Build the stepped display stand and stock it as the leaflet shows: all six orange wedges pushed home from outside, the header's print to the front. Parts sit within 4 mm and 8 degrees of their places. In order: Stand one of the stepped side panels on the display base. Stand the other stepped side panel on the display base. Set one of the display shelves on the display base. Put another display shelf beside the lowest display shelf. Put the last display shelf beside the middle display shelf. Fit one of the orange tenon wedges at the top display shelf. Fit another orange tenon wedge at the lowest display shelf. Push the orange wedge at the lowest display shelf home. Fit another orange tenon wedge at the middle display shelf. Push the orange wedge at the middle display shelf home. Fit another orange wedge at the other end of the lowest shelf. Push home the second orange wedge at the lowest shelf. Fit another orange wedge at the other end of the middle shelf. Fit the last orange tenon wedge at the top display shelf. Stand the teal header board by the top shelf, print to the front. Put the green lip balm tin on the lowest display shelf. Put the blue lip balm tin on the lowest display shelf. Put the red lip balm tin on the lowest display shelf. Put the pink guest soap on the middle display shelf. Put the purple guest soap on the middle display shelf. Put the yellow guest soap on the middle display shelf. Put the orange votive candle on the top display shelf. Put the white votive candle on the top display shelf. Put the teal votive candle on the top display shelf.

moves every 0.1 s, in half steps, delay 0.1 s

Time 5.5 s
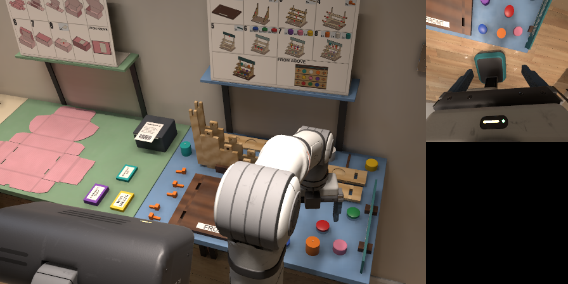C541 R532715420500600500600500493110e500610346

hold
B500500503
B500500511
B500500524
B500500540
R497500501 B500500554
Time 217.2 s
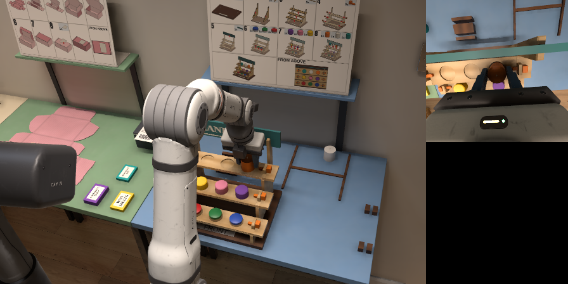C541 R500729486508598520593500463046e469617405

hold
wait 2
R500480500
R500460500
R505448498507500499500
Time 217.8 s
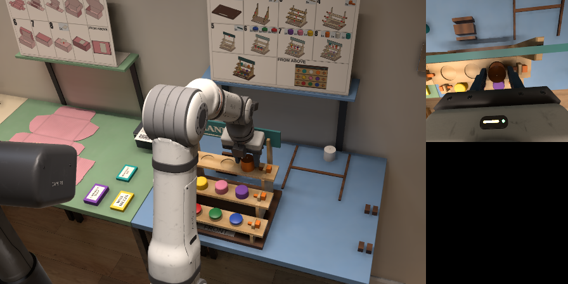C541 R500727486508598520593500463047e469616404

R517452492513500495500
R545462483519500491500
R572472472519500491505
R596486467519500493500
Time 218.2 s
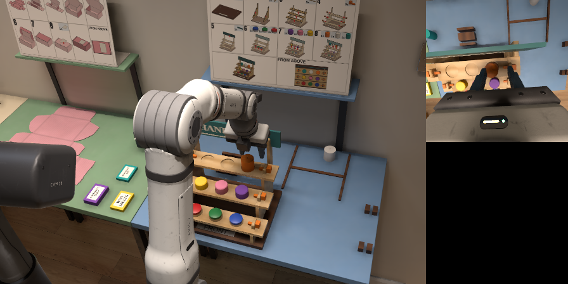C541 R506718484512595529593500463047e467614396

R609496469516500494500
R609506479
R605514496503500497500
R597530523503500497500
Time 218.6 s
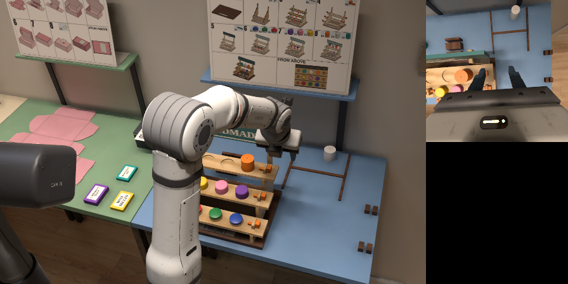C541 R527718479514592538593501463052e472613392

R591542546
R580552565503500497500
R571556575
R564558582503500497500
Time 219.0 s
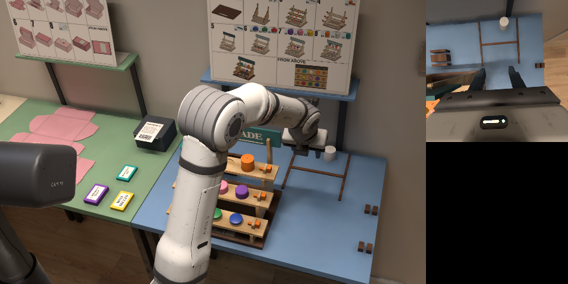C541 R544726489515591540593500464052e485620404

R559558587
R554560589505502498500
R552560588
R549560589
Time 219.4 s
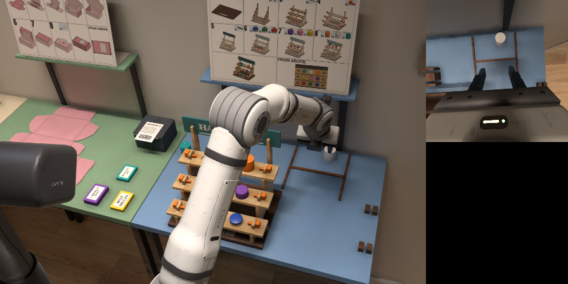C541 R556738506516590541593500463052e497632419

R549560589503500497500
R546562587
R541556578
R529548562503500499500
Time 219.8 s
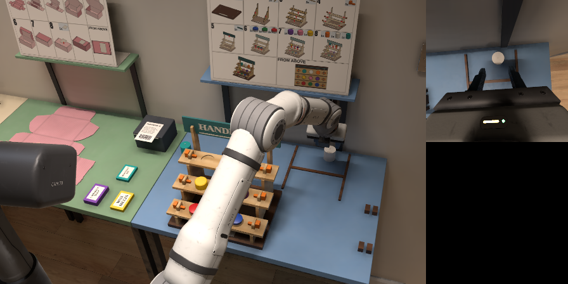C541 R567750523517589543593500463052e506649433

R520536542
R508518521
hold
hold
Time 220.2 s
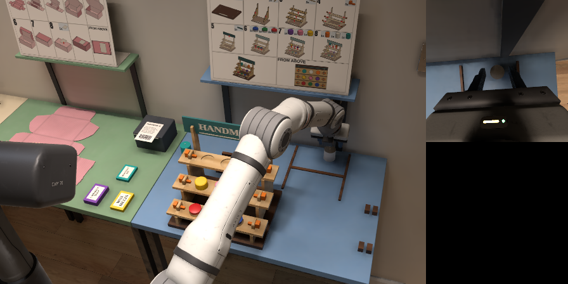C541 R570757530517589543593500463052e510661439

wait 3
R500500500
hold
hold
R500514500
R502530501
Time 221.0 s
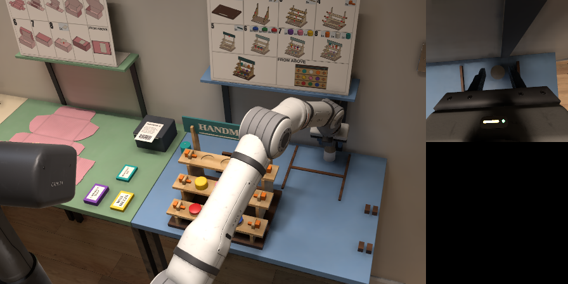C541 R570757530517588544593500463052e510661439

R502542501
R502542501
R500536500
R500526500502500501500
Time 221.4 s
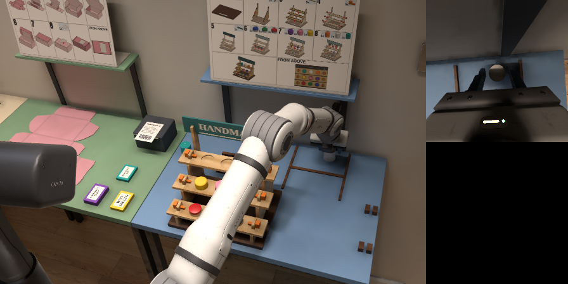C541 R570765530517588543593500463052e511665441

R500514500
hold
hold
R500498500500500500460
R500498500500500500460
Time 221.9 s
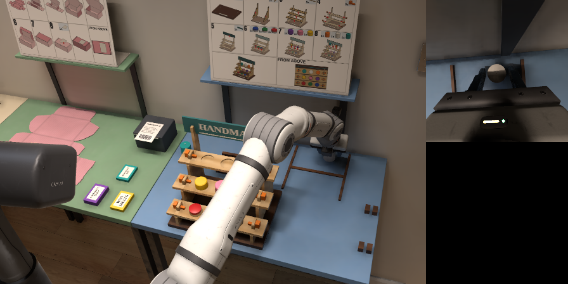C541 R570768530517588544593501463052e512667442

R500498500500500500460
R500500500500500500460
R500500500500500500490
R500500500500500500490
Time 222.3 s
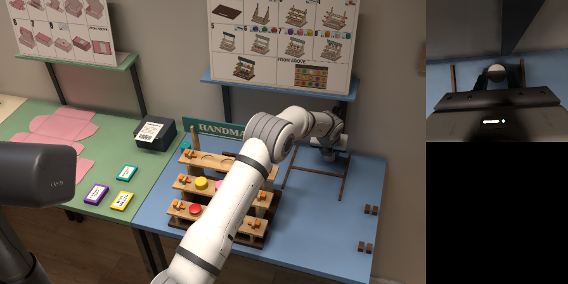C541 R570767530517588544593501463037e512667442

R500498500500500500490
R500492500
R500484500
R500480500
R501484498
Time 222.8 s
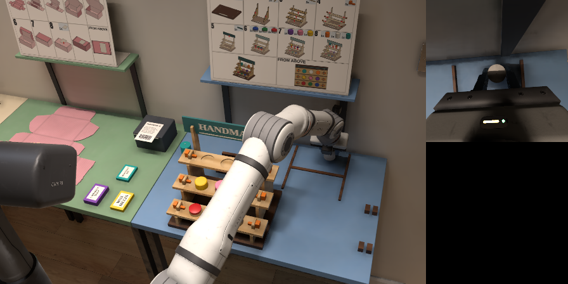C541 R570765530517588544593501463036e512666441

R500490500
hold
hold
hold
R489480491
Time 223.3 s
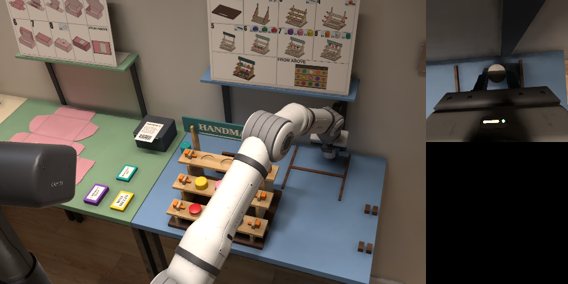C541 R570764530517588544593501463036e511665441

R477456483
R460430473
R450420466
R443412461
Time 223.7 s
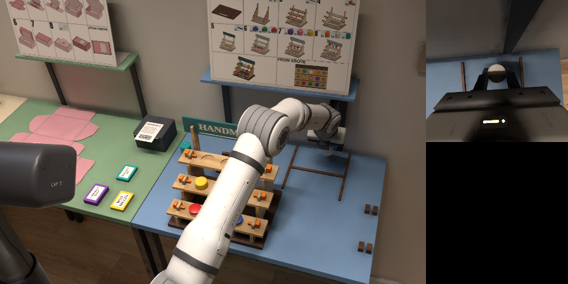C541 R566756527517588544593501463036e508657438

R441406460
R439406461
R436408462
R435410459
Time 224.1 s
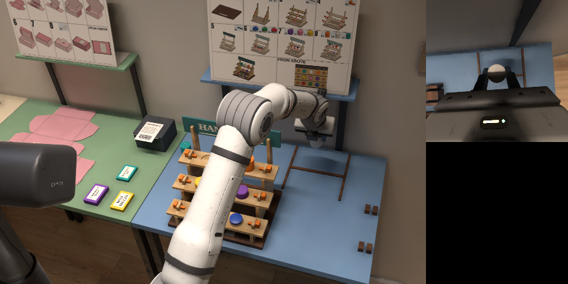C541 R555738520517588545593501463036e498639428

R435410459
R434410461
R434410461
R432410460
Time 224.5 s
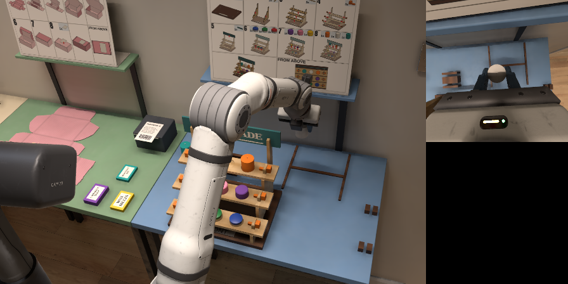C541 R542720512517588544593501463036e486626416

R431414459
R425418461
R421424461
R412438457
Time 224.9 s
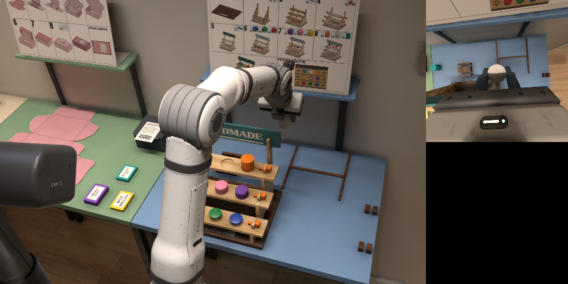C541 R528703504517588544593501463036e475617402

R405456454
R399484456
R398508459
R405538472
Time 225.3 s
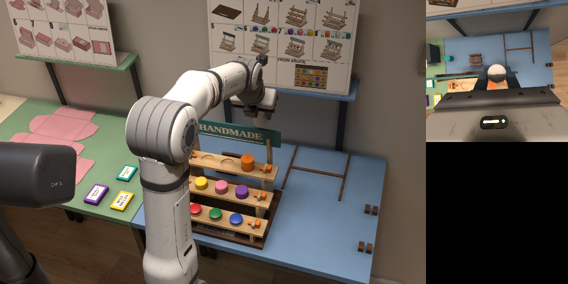C541 R509694495517588544593500463036e464612388

R417562484
R432586500
R442600511
R458600514500500500500
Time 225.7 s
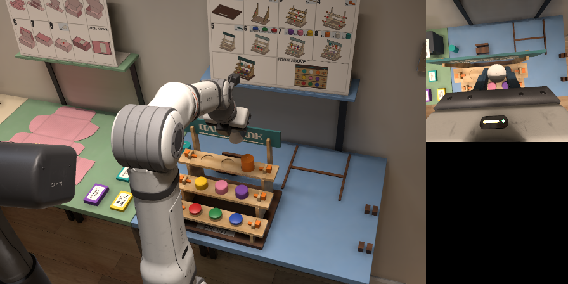C541 R492705491517588544593500463036e461611385

R473590512
R486566507
R495544502
R498522499
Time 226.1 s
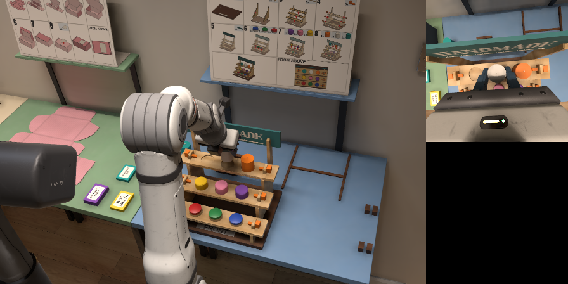C541 R486723493517588544593500463036e462613396

hold
hold
hold
hold
hold
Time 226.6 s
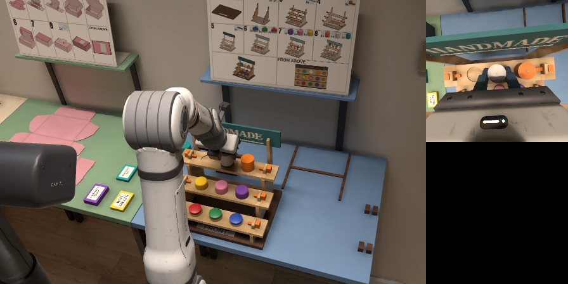C541 R485726493517588544593500463036e462614398

hold
R500504500
R500510500
R500514500
R500514500500500500514
R500508500500500500510
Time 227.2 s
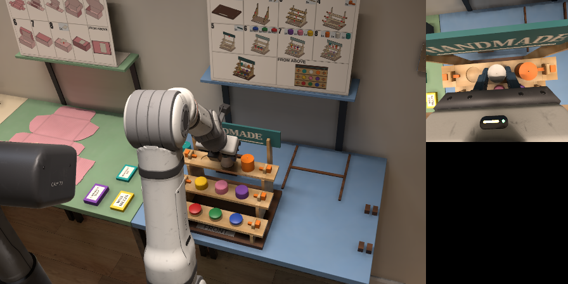C541 R485728493517588544593500463036e462614399

hold
hold
hold
hold
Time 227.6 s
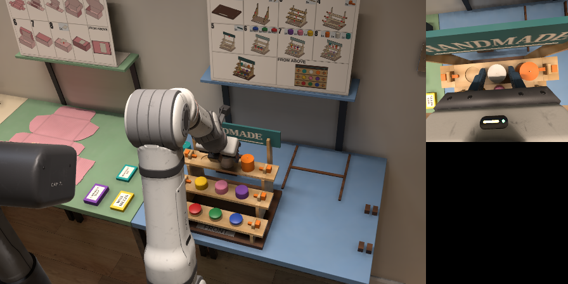C541 R485729493517588544593500463050e462614400

hold
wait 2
R501482498
R501466498
R498454499497506501500
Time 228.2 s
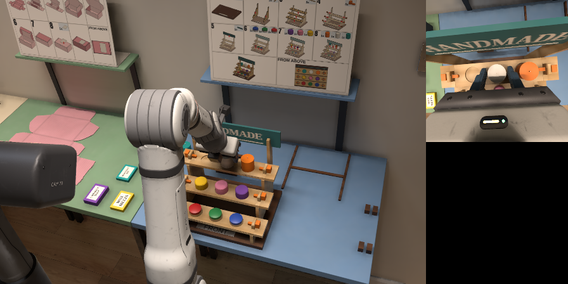C541 R485728493517588544593500463046e462614399

R488458501495516502500
R460466510492526503500
R433476517491534505505
R409488526490536507500
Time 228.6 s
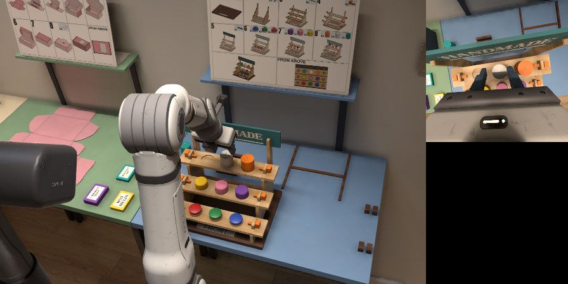C541 R482719494520590540589500454046e460613395

R400500531490536507500
R400508540492538507500
R406516551495540506500
R418518568496544505500
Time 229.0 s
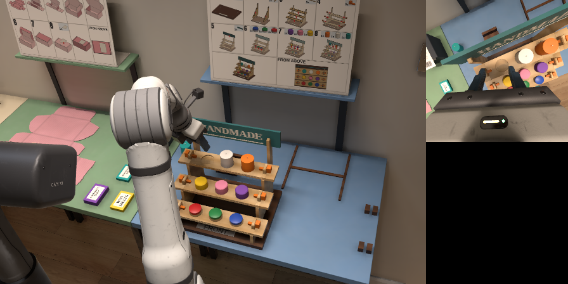C541 R463718500525593528574500433051e454616404

R430522580498546504500
R448530588499546502500
R463540591499544502500
R478552591500542504500
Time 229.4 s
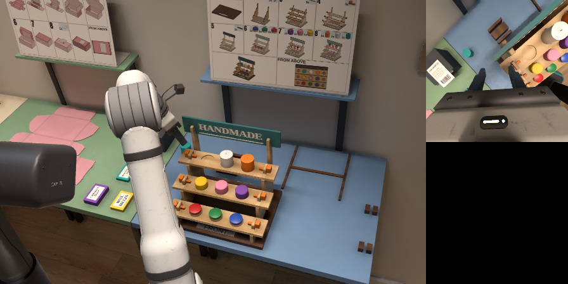C541 R449723515530594517549500413051e446626423

R488562589499540506500
R498570585499538506500
R503576580499536506500
R505580575500538509500
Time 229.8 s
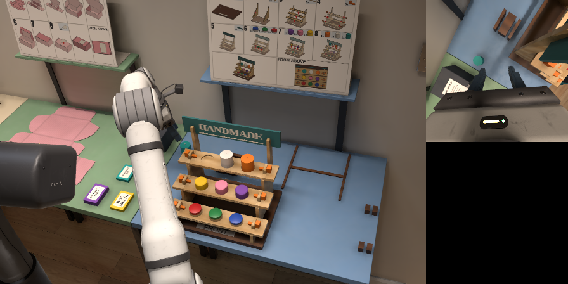C541 R445735532531595507522500403051e443644444

R508582570502540510500
R508578559502540510500
R504566544502536510500
R504544526503528508500
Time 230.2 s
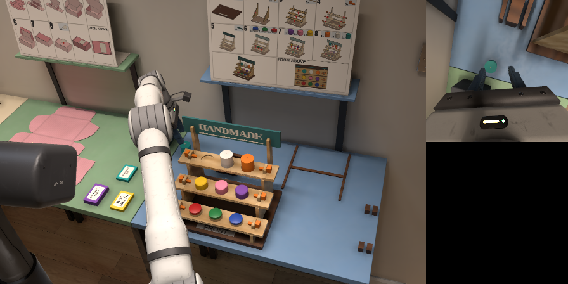C541 R446751546526597498495500400051e444667460

R502524510502520505500
R501508503
R500502500501502503500
hold
